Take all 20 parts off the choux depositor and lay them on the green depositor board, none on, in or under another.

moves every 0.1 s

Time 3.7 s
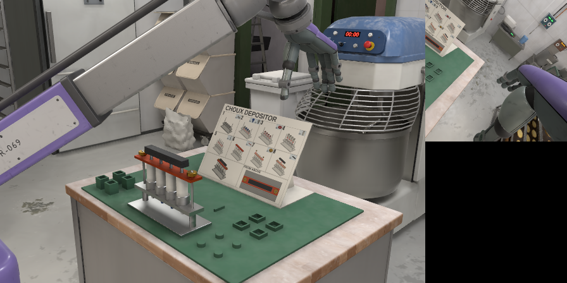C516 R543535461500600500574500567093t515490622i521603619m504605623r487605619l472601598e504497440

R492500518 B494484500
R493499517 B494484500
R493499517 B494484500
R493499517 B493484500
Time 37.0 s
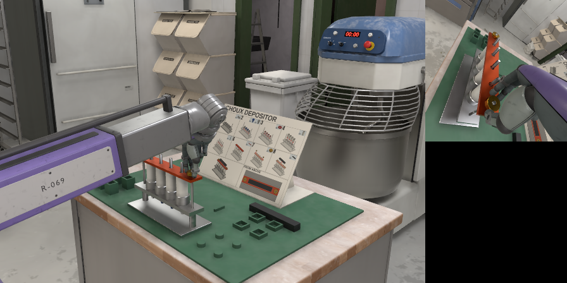C516 R485609544500600500464500593026t515527621i524569623m506568622r492528565l483531556e481562503

R500499499500495500500t500500499i500502500m500502500
R500499499500509500500t500498499i500503500m500504500
R500499499500533500500t500497499i500502500
R499499498500551500500m500501500
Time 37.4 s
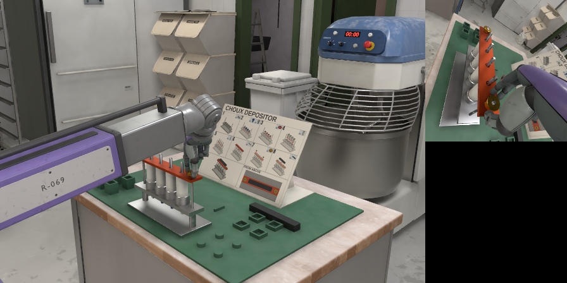C516 R486609545500600500487500599032t515525621i524571623m506572622r492528565l483531556e477562501

R499498498500559500500t500498501r500500503l500501504
R499498499500560500500t500498501i500501500m500501500r499501506l500500505
R499498499500560499500l500501509
R499499499500560498500l500500505
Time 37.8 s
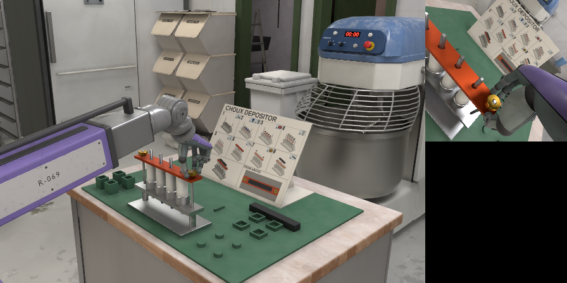C516 R485609544498600499563502578034t514523622i524572623m506572622r492529571l483531563e458562500

R500498500500560498500i500501500m501501500r500502505l500500505
R500498500500560498500r500502505l500500505
R500498500500561499500r500501503
R500499499499561499500r500501503
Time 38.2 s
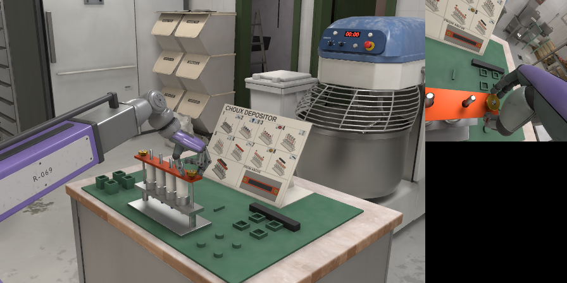C516 R485609544498600501598502518035t514523622i524573623m507573622r492531576l482531568e446562514

R501499499499561499500l500501502
R501499499499561499500t501503500i500498500m500498500l500502503
R500498500499561499500t501505500i500497500m500496500
R500498500498550500500
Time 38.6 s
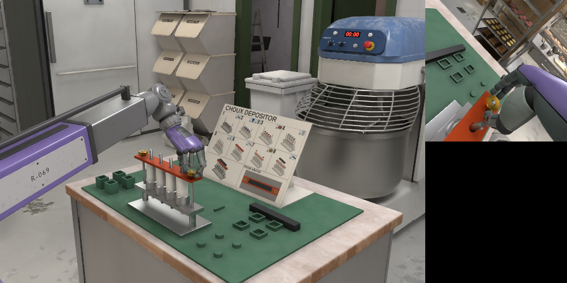C516 R485609544500600501574501433030t515526622i524571623m507570622r492532579l482532570e449562535

R500498499498531500500t500504500i500497500m500496500
R500499498499515500500i500497500m500496500
R500499498500509500500t500499500i500497500
R501499499500494500500t500501499i500501500m500501500
